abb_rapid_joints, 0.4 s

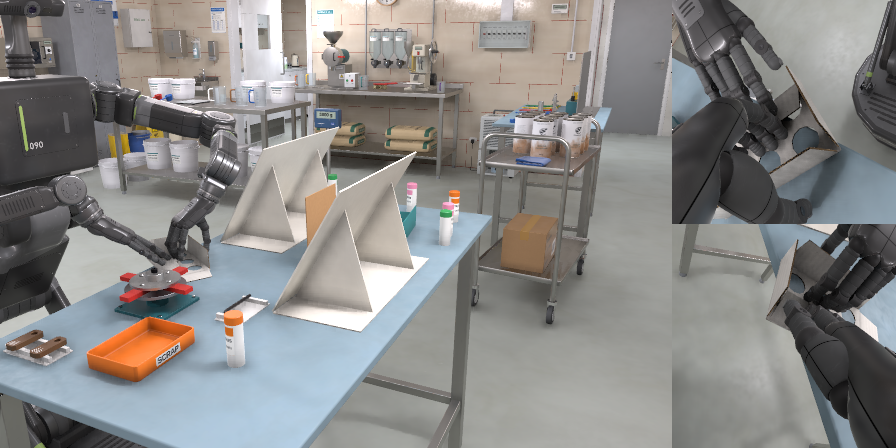R joints 47 40 -71 123 -137 67 -155, 348 -52 863, -5 -6 -100, 62 78 -7, 31, tips 55 104 74, 26 143 97, 5 157 97, -17 142 101, -40 124 84. L joints 73 33 -87 83 109 -69 -75, 439 94 878, 3 5 -100, 44 90 6, 62, tips 15 -9 125, 21 -89 125, 4 -84 125, -12 -84 122, -28 -87 110. Torso joints 333. Base. Camera 1470 -910 1380, -49 82 -30, 86 52 -1
T_ROB_R: MoveAbsJ [47.5,39.7,-71.4,122.6,-136.8,67.5,-154.6], vmax, fine, tool0;
T_ROB_R: g_MoveTo 31.4;
T_ROB_R: Set_thumb [55.2,103.8,74.0];
T_ROB_R: Set_index [26.4,143.2,96.9];
T_ROB_R: Set_middle [4.9,157.3,96.9];
T_ROB_R: Set_ring [-17.3,141.8,101.5];
T_ROB_R: Set_little [-40.3,124.3,83.8];
T_ROB_L: MoveAbsJ [73.4,33.4,-87.3,82.6,109.1,-69.5,-74.9], vmax, fine, tool0;
T_ROB_L: g_MoveTo 61.9;
T_ROB_L: Set_thumb [14.9,-9.5,124.7];
T_ROB_L: Set_index [20.6,-88.8,124.7];
T_ROB_L: Set_middle [4.1,-84.0,124.9];
T_ROB_L: Set_ring [-12.1,-84.2,121.5];
T_ROB_L: Set_little [-27.6,-86.7,109.5];
Set_torso [333.0];
Set_base [0.0,0.0,0.0];

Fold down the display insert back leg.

T_ROB_R: MoveAbsJ [47.6,39.4,-71.5,122.1,-136.5,67.8,-154.6], vmax, fine, tool0;
T_ROB_R: g_MoveTo 29.9;
T_ROB_R: Set_thumb [55.2,103.8,73.9];
T_ROB_R: Set_index [26.5,143.1,97.0];
T_ROB_R: Set_middle [3.3,153.9,101.6];
T_ROB_R: Set_ring [-18.0,145.0,97.3];
T_ROB_R: Set_little [-40.7,124.7,83.8];
T_ROB_L: MoveAbsJ [73.3,33.1,-87.9,82.5,108.1,-69.1,-74.4], vmax, fine, tool0;
T_ROB_L: Set_thumb [14.6,-9.9,124.4];
T_ROB_L: Set_index [21.9,-86.0,125.6];
T_ROB_L: Set_middle [3.7,-86.5,126.2];
T_ROB_L: Set_ring [-12.0,-84.8,121.5];
T_ROB_L: Set_little [-27.5,-86.7,109.5];
Set_base [0.0,0.1,0.0];
